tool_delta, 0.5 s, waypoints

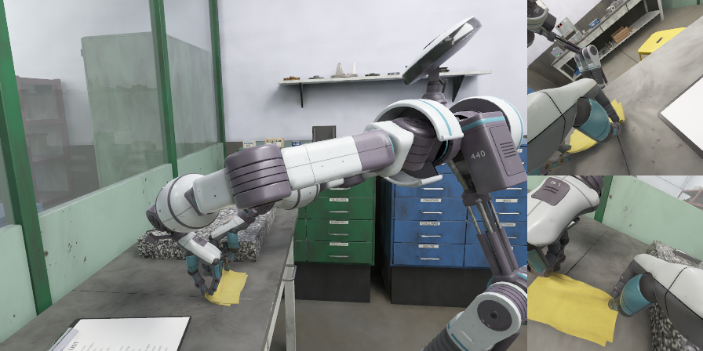R -152 524 1160, -4 98 -18, -98 0 19, 0, tips 22 48 153, 25 68 155, 9 56 79. L -184 523 1003, 1 100 3, -98 1 20, 0, tips 22 -49 151, 25 -69 153, 9 -56 79. Camera 1401, -1 19 98, 100 4 0

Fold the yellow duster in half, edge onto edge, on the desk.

R498508512499501500500t500505499i501495499m500500501 L501508512499500500500t500495498i500506498m500501500
